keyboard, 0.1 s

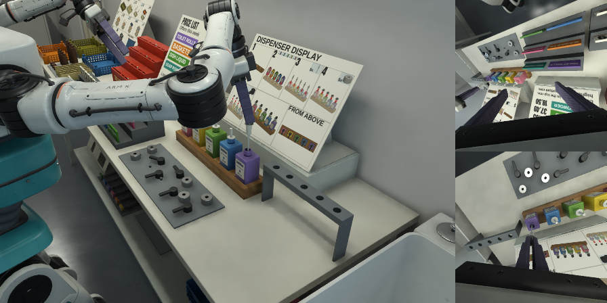R 53 401 846, 25 97 3, -10 0 100, 7. L -356 355 1237, 59 77 -22, -32 48 81, 128. Base. Camera 1445, 0 51 86, 100 0 0

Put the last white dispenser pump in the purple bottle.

R> f2 x7
